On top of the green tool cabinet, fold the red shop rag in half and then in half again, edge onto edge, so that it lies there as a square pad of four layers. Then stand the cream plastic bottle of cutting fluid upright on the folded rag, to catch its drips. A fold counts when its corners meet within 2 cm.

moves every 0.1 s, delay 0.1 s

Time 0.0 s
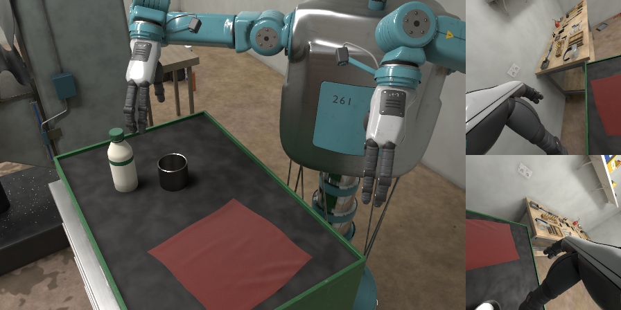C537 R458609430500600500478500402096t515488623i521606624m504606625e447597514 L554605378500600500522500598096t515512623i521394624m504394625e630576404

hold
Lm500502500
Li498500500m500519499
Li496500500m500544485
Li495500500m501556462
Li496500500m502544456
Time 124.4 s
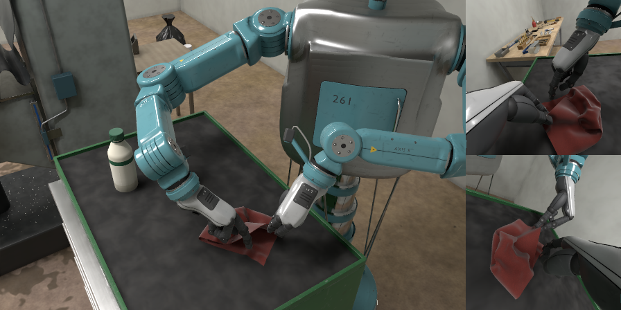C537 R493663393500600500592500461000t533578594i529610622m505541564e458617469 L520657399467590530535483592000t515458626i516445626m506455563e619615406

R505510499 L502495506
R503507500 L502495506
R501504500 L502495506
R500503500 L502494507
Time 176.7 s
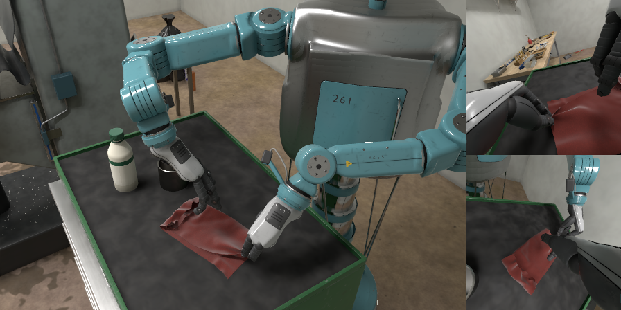C537 R472648413477597512584526453000t552592588i528627612m503577622e449605485 L507663386469594515545501589000t517461626i519448626m507455563e606612410

Rt484489505i500489506
Rt493497499i500495503m500498485
Rt498497501m500500493
R500500499t500498501m500501494
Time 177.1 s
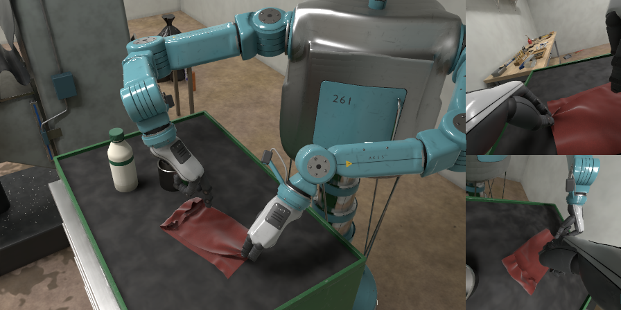C537 R472648413477597512584526453000t533580594i529611621m505540569e449605485 L507663386469594515545501589000t517461626i519448626m507455563e606612410

R499502492498500496500t500498501 L501500500500501500500
R498504484496501492500m500500498
R497507476494501489500 L501500499
R496508470492501486500
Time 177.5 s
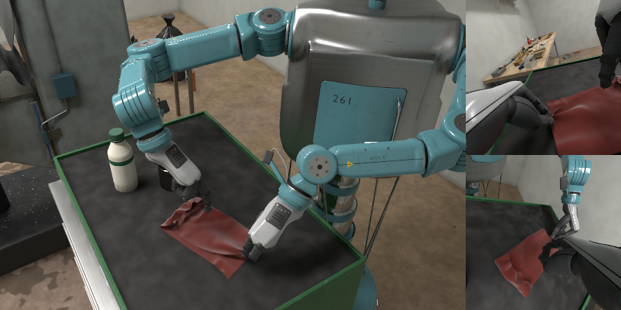C537 R471649408485598509586518451000t533578594i529610622m506540564e449606483 L508663386469594515546501589000t517461626i519448626m507455563e607612410

R499511465491501485500 L500500499
R503515464491502486500 L501500499
R511520467494501490500
R518524472496501495500e512512479 L501500499
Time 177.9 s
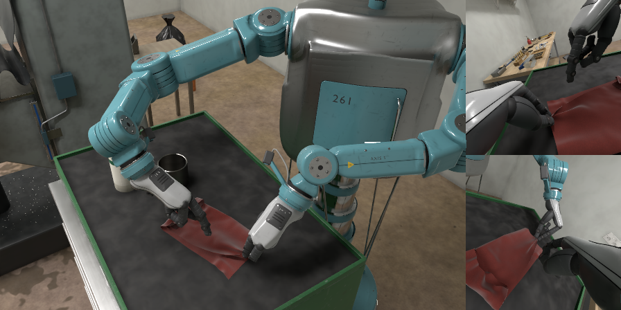C537 R472655393506600497586494449000t533578594i529610622m506540564e453612475 L508663386469594515546500589000t517461626i519448626m507455563e607612410

R520523477498501498500
R518520483
R512519490
R506518496
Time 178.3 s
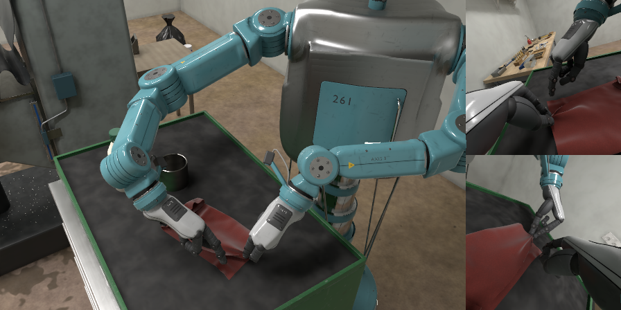C537 R481664384509599495585490449000t533578594i529610622m506540564e459617467 L508663386469594515546500589000t517461626i519448626m507455563e607612410

R501514499
R500511500
R500507500
R500504500
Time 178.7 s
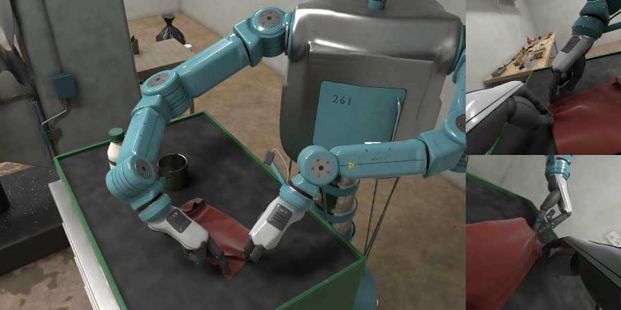C537 R481670384509599495585490449000t533578594i529610621m506540564e460620466 L508663386469594515546501589000t517461626i519448626m507455563e607612410

R501503501
R502503503
R503503505i500498500
R504502506
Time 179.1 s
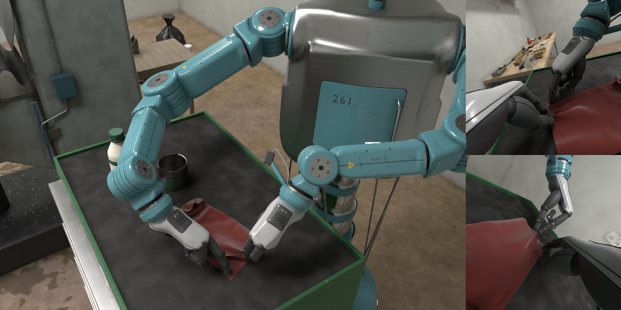C537 R482670384510599494585489449000t533578594i529612621m506540564e460620466 L508663386469594515546501589000t517461626i519448626m507455563e607612410

R504502506
R504502506i500497501
R504502506
R503502506
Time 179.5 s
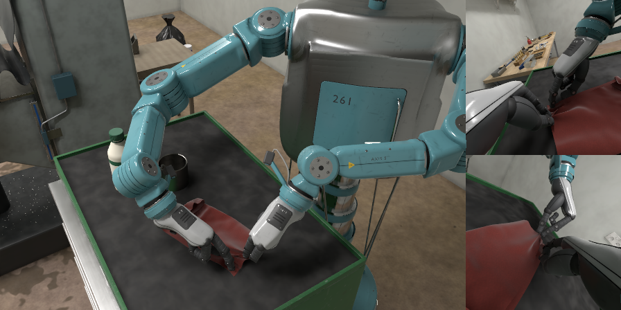C537 R484670387509599494585489449000t533578594i529611620m506540564e459620469 L508663386469594515546500589000t517461626i519448626m507455563e607612410

R502502504i500497502
hold
Ri500496502
hold
L500500500
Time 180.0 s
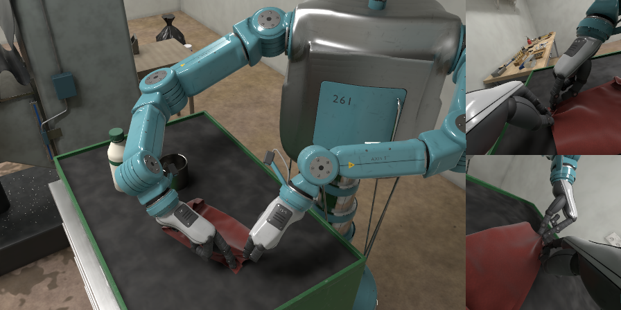C537 R484670388510599494585489449000t533578594i528610621m506540564e458620470 L508663386469594515546501589000t517461626i519448626m507455563e607612410

L500496503499500501500
L501491507e504493497
L503486510
L505483512
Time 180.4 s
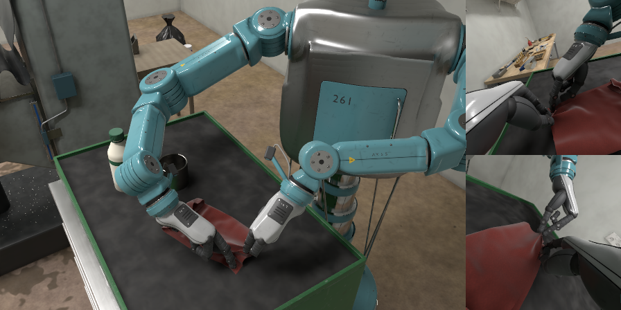C537 R485670388510599494585489449000t533578594i528610622m506540564e458620470 L508660388468594514546502589000t517461626i519448626m507455563e608611409

Ri501497501 L507482517
L509482522
L511484526
L511488529e509491495
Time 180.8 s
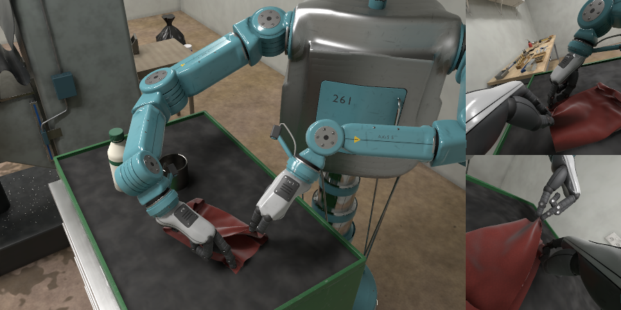C537 R485670388510599494585489448000t533578594i529610621m506540564e458620470 L512653396468594514546502589000t517461626i519448626m507455563e612607407

L511494530
Ri500497500 L511499530
L511503527
L510506524
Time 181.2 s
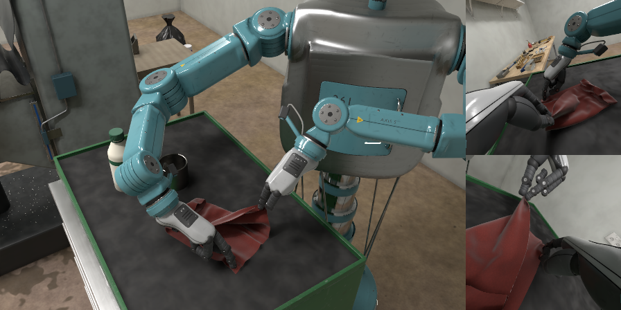C537 R485670388510599494585489449000t533578594i529610621m506540564e458621470 L517650409468594514546502589000t517461626i519448626m507455563e614606406

Ri500497501 L508507519
L506507514
L504506509
Ri500497502 L503504505
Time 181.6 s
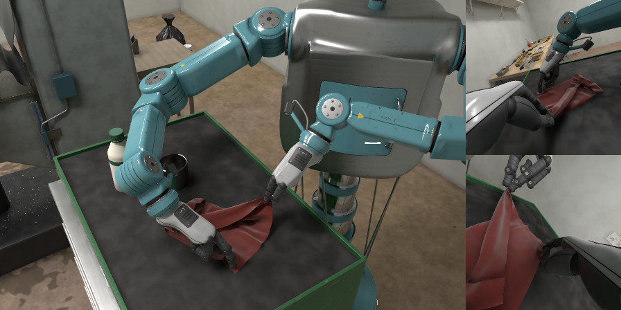C537 R485670388510599494585489449000t533578594i529610621m506540564e458621470 L520653416468594514546502589000t517461626i519448626m507455563e616608406

L501502502
hold
hold
hold
hold
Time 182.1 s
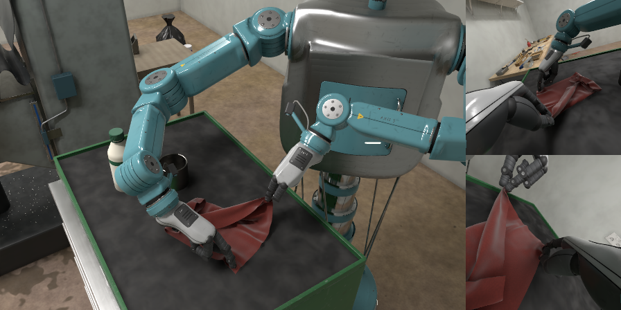C537 R485670388510599494585489449000t533578594i529610621m506540564e458620470 L520654417469594514546502589000t517461626i519448626m507455563e616609406

hold
hold
hold
hold
hold
hold
hold
hold
Ri500498501
hold
hold
Ri499498500
hold
hold
hold
Ri500498501
hold
hold
hold
hold
hold
hold
hold
hold
hold
Ri500497502
hold
hold
hold
hold
Ri500498500
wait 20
Ri499497501
hold
hold
hold
hold
hold
hold
Ri500498502
hold
hold
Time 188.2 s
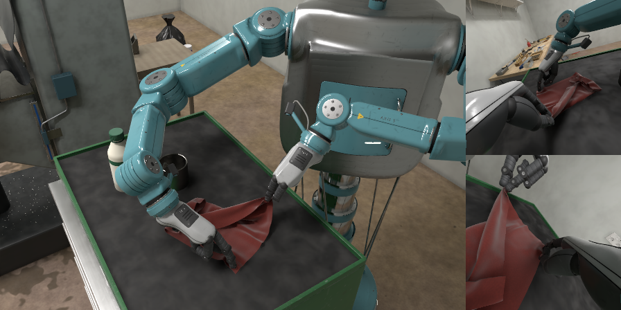C537 R485670388510599494585489449000t533578594i529610621m506540564e458621470 L520654417469594514546502589000t517461626i519448626m507455563e616609406

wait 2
Ri500497500
hold
Ri500498500
hold
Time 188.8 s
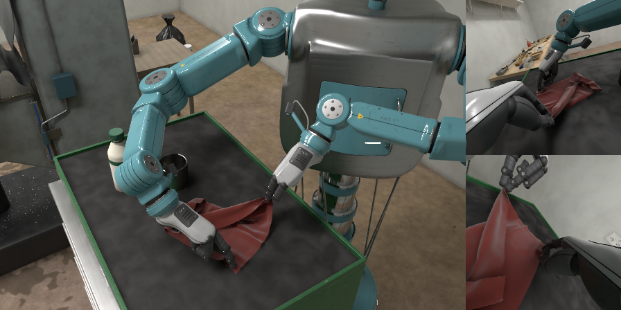C537 R485670388510599494585489449000t533578594i529610621m506540564e458621470 L520654417469594514546502589000t517461626i519448626m507455563e616609406

L500500500
Ri500497501
hold
hold
Ri500496501
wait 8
Ri499497502
hold
Ri499496502
hold
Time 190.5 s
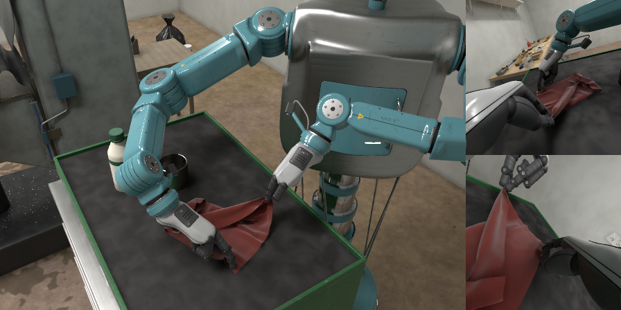C537 R485670388510599494585489449000t533578594i529610622m506540564e458621470 L520654417469594514546502589000t517461626i519448626m507455563e616609406

hold
hold
hold
Ri500497501
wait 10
Ri500497500
L499499499
L498496496
L496492493
L494488490501500499500
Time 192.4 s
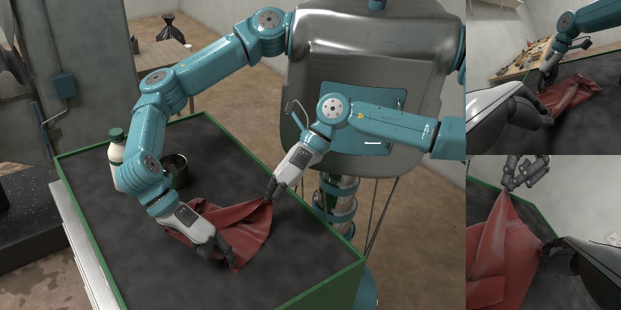C537 R485670388510599494585489449000t533578594i529610621m506540564e458621470 L520653416469594514546502589000t517461626i519448626m507455563e616609406

Ri499497502 L492487488e496488500
L492488486e497489500
L492490484e497492500
L492492483
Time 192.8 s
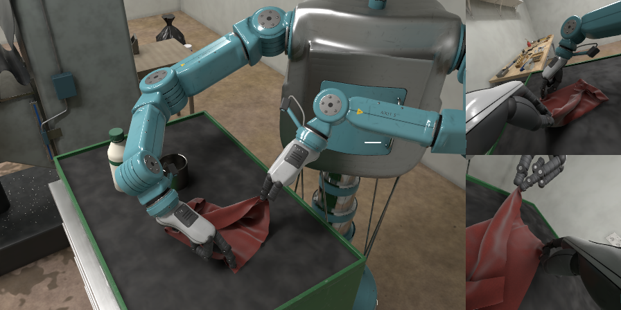C537 R485670388510599494585489449000t533578594i529610621m506540564e458620470 L517648411470594515546500589000t517461626i519448626m507455563e614604406

L492494484
L492495486
L493497488
L495498490
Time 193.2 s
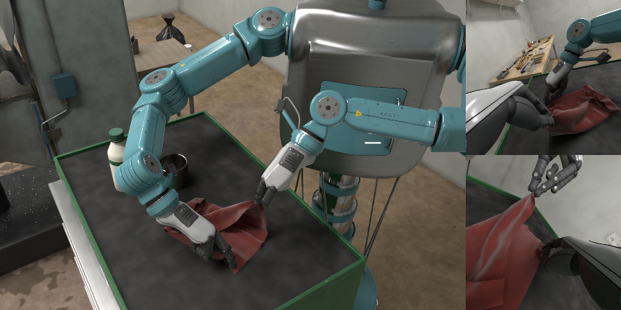C537 R485670388510599494585489449000t533578594i529610621m506540564e458620470 L514645405470594515546500589000t517461626i519448626m507455563e613603406

L497499493
L498500496
Ri500498501
hold
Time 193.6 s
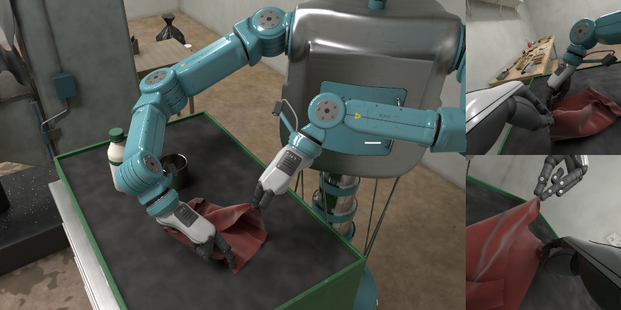C537 R485670388510599494585489449000t533578594i529610621m506540564e458620470 L512645402470594515546500589000t517461626i519448626m507455563e612603406

L500500500
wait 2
L499498496
L498496493
L496496491499500501500
L494499491
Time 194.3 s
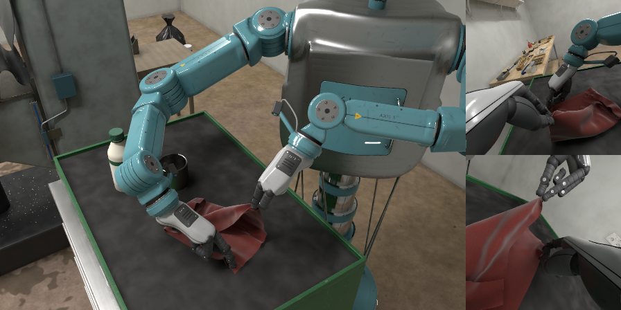C537 R485670388510599494585489449000t533578594i529610622m506540564e458620470 L512644401469594515546501589000t517461626i519448626m507455563e611602406

L494500492500500500500
L495500494
L498500496
hold
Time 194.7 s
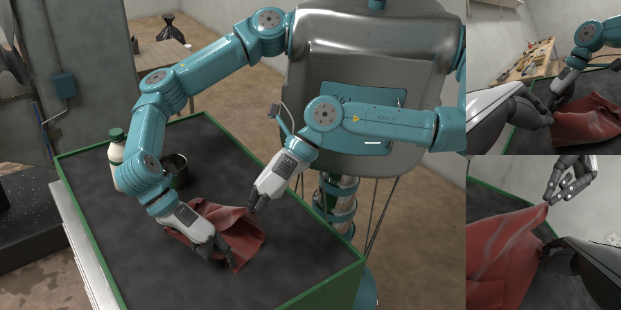C537 R484670388510599494585489449000t533578594i529610622m506540564e458620470 L510643397469594515546501589000t517461626i519448626m507455563e610602407

hold
Ri500498500
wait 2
R498496501 L498501498
R496489502501499502500 L497501496
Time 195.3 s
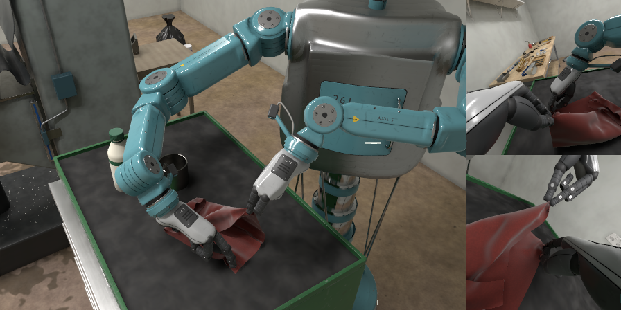C537 R485670388510599494585489449000t533578594i529610621m506540564e458620470 L510643397469594515546501589000t517461626i519448626m507455563e610602407

R491483504501499503500 L496501495
R486480506502500504500i500501500 L495502494
R481481509503500505500 L494503493
R479484510503500505500 L494503493
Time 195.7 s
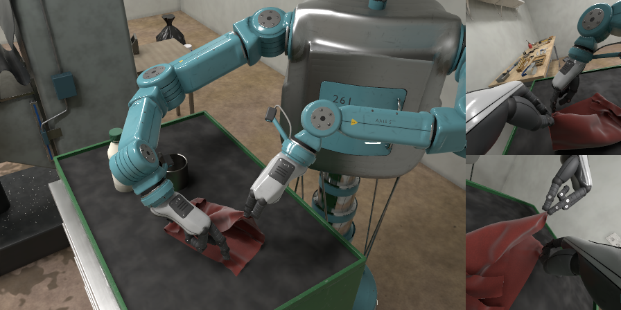C537 R481664389506600496586493449000t533578594i529608621m506540564e456617471 L508644395469594515546501589000t517461626i519448626m507455563e608603408

R479486511504500505500i500501500 L495503493
R479486511504500505500e495486504 L495504493
R481487509503500505500 L496504494
R484489508502500504500 L497504495
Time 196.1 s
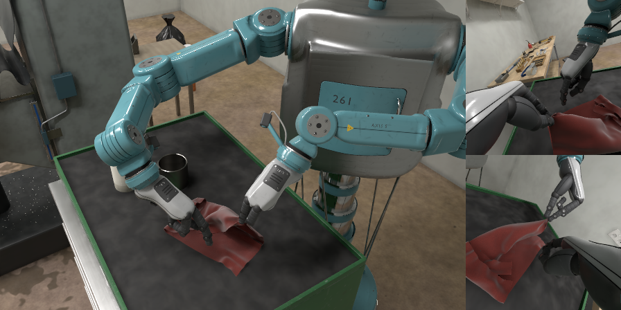C537 R471658394498600501586502449000t533578594i529610621m506540564e454612473 L506645392469594515546501589000t517461626i519448626m507455563e606603409

R488492507502500503500 L497503496
R491494505502500502500 L497502497
R495497502
R498499500 L500500499
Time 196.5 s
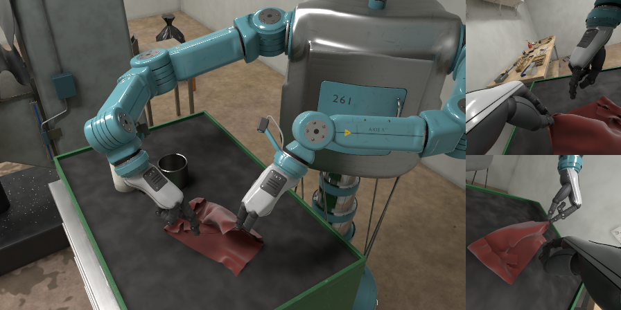C537 R466654397494600504586507449000t533578594i529610621m506540564e453609474 L504647390469594515546501589000t517461626i519448626m507455563e604604410

hold
hold
hold
L499504497
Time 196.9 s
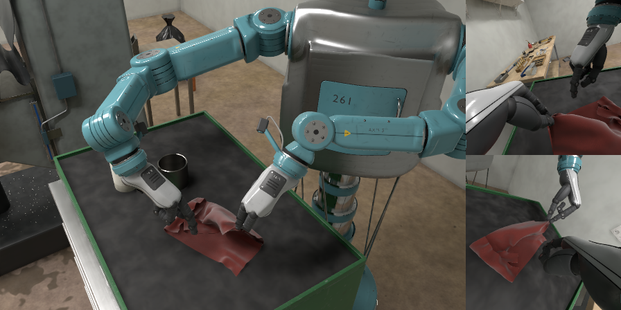C537 R465653397493600504586508449000t533578594i529610621m506540564e453609474 L504647390469594515546501589000t517461626i519448626m507455563e604604410

L498509493
L496514490e494503503
L495517488
L496518488
